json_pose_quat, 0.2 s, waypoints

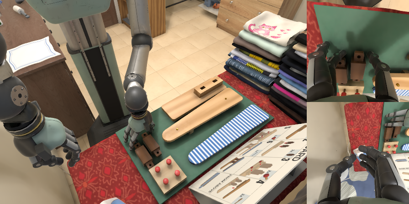R 584 -172 294, 0 1 -100, -16 99 1, 6, tips 0 -13 145, 23 11 146, 0 11 146, -23 11 146. L 462 68 37, 0 1 -100, -16 99 1, 54, tips 0 33 153, 23 -74 146, 0 -39 152, -23 -74 147. Camera 868 -22 730, -61 22 -76, 41 91 -6
{"right": {"position": [0.584, -0.172, 0.294], "rotation": [0.001, 0.078, -0.997, -0.003], "gripper": 0.006, "thumb": [0.000, -0.013, 0.145], "index": [0.023, 0.011, 0.146], "middle": [0.000, 0.011, 0.146], "ring": [-0.023, 0.011, 0.146]}, "left": {"position": [0.462, 0.068, 0.037], "rotation": [0.000, -0.082, 0.997, 0.003], "gripper": 0.054, "thumb": [0.000, 0.033, 0.153], "index": [0.023, -0.074, 0.146], "middle": [0.000, -0.039, 0.152], "ring": [-0.023, -0.074, 0.147]}}

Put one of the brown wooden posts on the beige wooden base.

{"right": {"rotation": [0.001, 0.078, -0.997, -0.002]}, "left": {"position": [0.462, 0.067, 0.035], "rotation": [0.000, -0.082, 0.997, 0.000], "gripper": 0.023, "thumb": [0.000, 0.012, 0.150], "index": [0.023, -0.074, 0.147], "middle": [0.000, -0.025, 0.151]}}
